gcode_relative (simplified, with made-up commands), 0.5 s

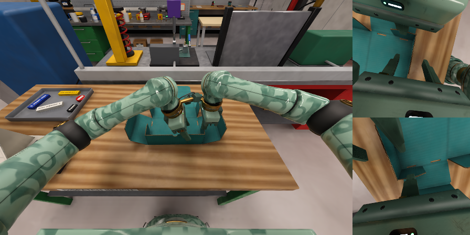R 463 -121 87, 0 0 -100, 100 1 0, 0. L 427 -43 106, 1 -41 -91, -100 -1 0, 60. Base. Head 0 48. Camera 149 0 497, 67 0 -75, 0 -100 0

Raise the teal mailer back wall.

T2 G91 G1 X-1.6 Y-0.8 Z-41.6 A-0.1 B0.1 C0.3 S39.8
